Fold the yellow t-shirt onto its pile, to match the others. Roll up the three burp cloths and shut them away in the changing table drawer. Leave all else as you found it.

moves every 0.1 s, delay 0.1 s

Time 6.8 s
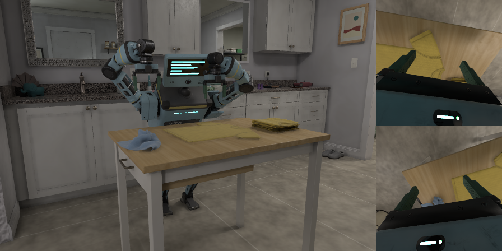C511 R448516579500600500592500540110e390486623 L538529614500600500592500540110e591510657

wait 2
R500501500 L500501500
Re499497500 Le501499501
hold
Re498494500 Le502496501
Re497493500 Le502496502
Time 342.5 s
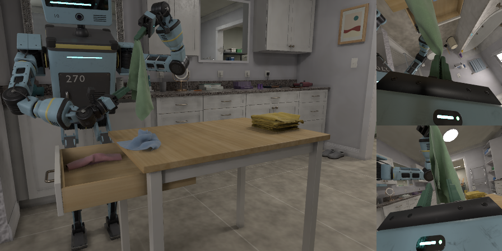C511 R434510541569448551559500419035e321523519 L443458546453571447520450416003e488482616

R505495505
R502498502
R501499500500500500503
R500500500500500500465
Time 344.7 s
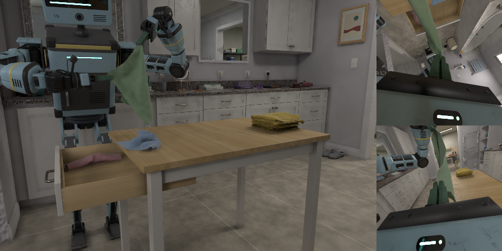C511 R415497525584503554554501416002e292480498 L446465542453571447520450416003e488486618

R484485486490502515500 L503509496
R487484489490501514500 L503509496
R490484491491502514500 L503508497
R493484492490503513500 L502509497
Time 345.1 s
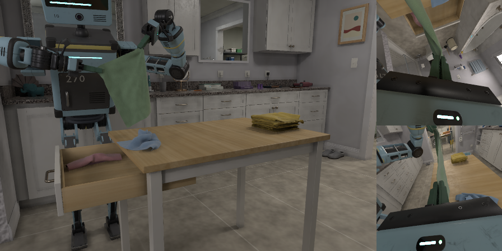C511 R409491520583525550551500414002e288456499 L447469541453571447520450416003e488488618

R496484493488503511500 L501510496
R497482494487504510500 L500511496
R497480494487504510500 L499511495
R497479494487504510500 L498511494
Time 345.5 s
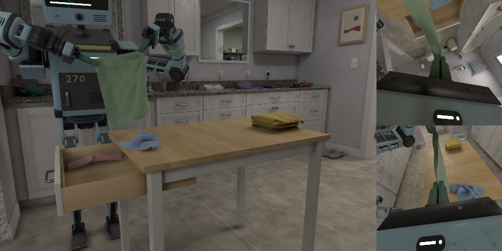C511 R407483517580547539547492412002e290434507 L448473539453571447520450416003e487491619

R497479494487504510500e506459524 L497512494
R497479495487504510500e506464523 L496513494
R498479495487504509500e507467523 L496513495
R498480495488504509500e507472523 L495512495
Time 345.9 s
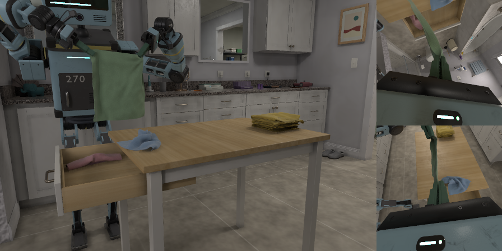C511 R406474515573564523544481412002e292418517 L446479536453571447520450416003e486494619

R497485496489503509500e506481517 L495515494
R498487497489503509500e504490509 L495514494
R499489497488504508500e504495504 L494513494
R499493497488504507500e505497503 L492517494
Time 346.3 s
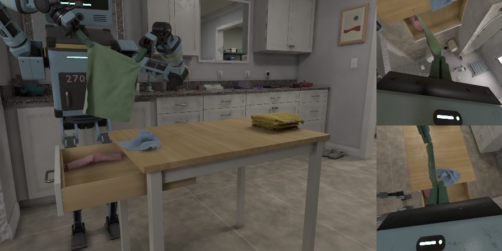C511 R405467513565576507542472414002e294413522 L444485534453570447520450416003e485497619

R500493498489504506500e506496504 L490518493
R502494499489504506500e509496504 L488520491
R503495500488503506500e511496504 L486521490
R504495501488503506500e513495505 L484521490
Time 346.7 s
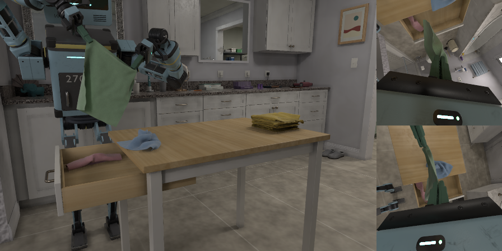C511 R405464512557581490541461417002e298411523 L439493530453570447520450416003e483502617

R505495501489504505500e513495505 L484521491
R505496502490503505500e513495505 L485520492
R504497502491503505500e513496505 L487518493
R503497501492503504500e511497505 L490514494
